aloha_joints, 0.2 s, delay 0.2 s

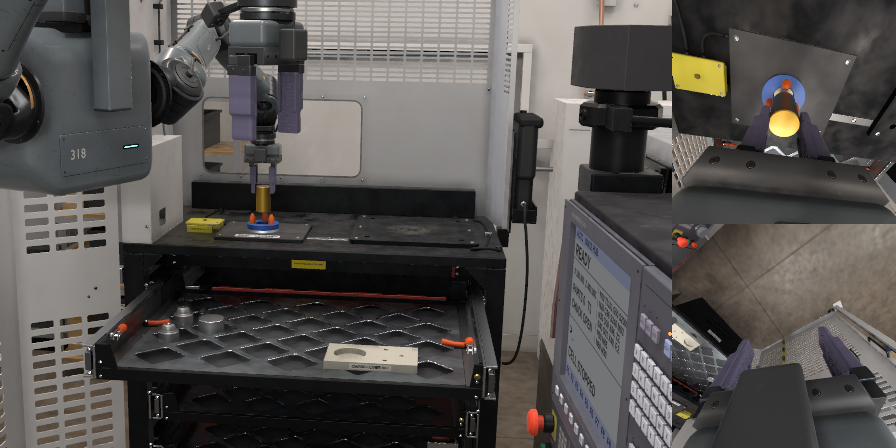R joints 139 13 -147 62 -84 60 117, 579 -276 1628, 0 0 -100, 0 -100 0, 94. L joints 38 123 -113 66 -28 47 -13, -103 838 1337, 0 0 -100, 94 35 0, 39. Torso joints 785. Base. Camera 1120 -1177 1726, -44 88 -20, 89 45 2
[0.666, 2.145, -1.964, 1.154, -0.480, 0.822, -0.224, 0.42, 2.431, 0.229, -2.558, 1.085, -1.460, 1.040, 2.045, 1.00, 0.785, 0.000, 0.000, 0.000]

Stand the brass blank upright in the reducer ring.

[0.718, 2.111, -2.018, 1.138, -0.460, 0.796, -0.215, 0.01, 2.430, 0.230, -2.555, 1.087, -1.459, 1.038, 2.048, 1.00, 0.786, 0.000, 0.000, 0.000]
